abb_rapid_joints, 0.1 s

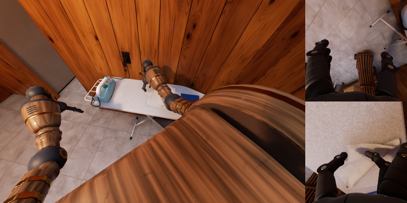R joints 41 14 58 11 -98 65, 666 -365 929, 3 2 -100, 32 -95 -1, 44, tips 0 -32 145, 23 102 129, 0 30 147, -23 102 130. L joints 48 0 54 0 -102 90, 699 237 975, 0 0 -100, 0 -100 0, 126, tips 0 76 145, 23 -74 147, 0 -74 147, -23 -74 147. Torso joints 868. Camera 112 -42 1584, 50 -34 -80, -56 -83 0
T_ROB_R: MoveAbsJ [40.5,13.5,58.3,11.5,-98.0,64.5], vmax, fine, tool0;
T_ROB_R: g_MoveTo 43.7;
T_ROB_R: Set_thumb [0.0,-31.7,145.1];
T_ROB_R: Set_index [23.0,102.5,129.4];
T_ROB_R: Set_middle [0.0,29.7,146.5];
T_ROB_R: Set_ring [-23.0,102.3,129.6];
T_ROB_L: MoveAbsJ [48.2,0.0,54.2,0.0,-102.4,90.0], vmax, fine, tool0;
T_ROB_L: g_MoveTo 126.1;
T_ROB_L: Set_thumb [0.0,75.8,144.9];
T_ROB_L: Set_index [23.0,-74.1,146.5];
T_ROB_L: Set_middle [0.0,-74.1,146.5];
T_ROB_L: Set_ring [-23.0,-74.1,146.5];
Set_torso [868.4];

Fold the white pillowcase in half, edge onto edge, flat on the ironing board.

T_ROB_R: MoveAbsJ [41.0,12.6,53.9,9.6,-95.0,64.4], vmax, fine, tool0;
T_ROB_R: g_MoveTo 44.1;
T_ROB_R: Set_thumb [0.0,-32.1,145.2];
T_ROB_R: Set_index [23.0,102.0,129.4];
T_ROB_R: Set_middle [0.0,29.2,146.5];
T_ROB_R: Set_ring [-23.0,102.4,129.5];
T_ROB_L: MoveAbsJ [48.1,0.0,54.5,0.0,-102.6,90.0], vmax, fine, tool0;
